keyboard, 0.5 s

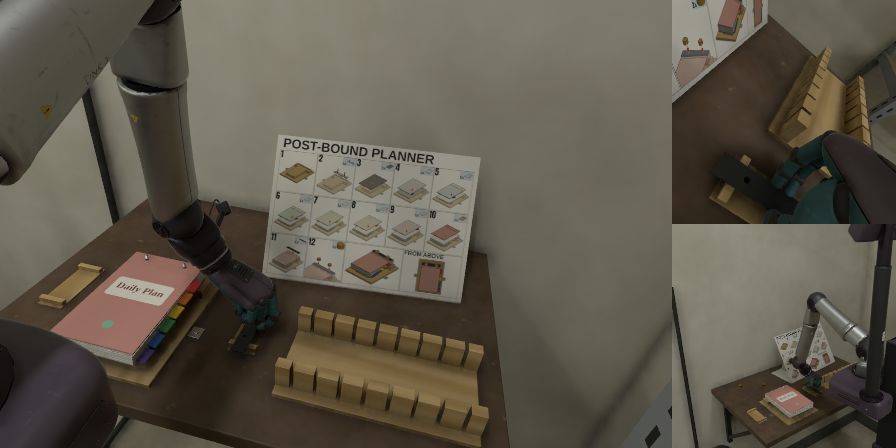R -107 567 557, 0 100 0, 98 0 -21, 18, tips 15 30 124, 23 63 126, 6 63 125, -10 40 60, -21 40 54. Base. Camera 592, 4 53 84, 100 -7 0

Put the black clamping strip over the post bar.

> a2 r62 k1 q18 x15 ring 0 1 -2 little 0 1 -2
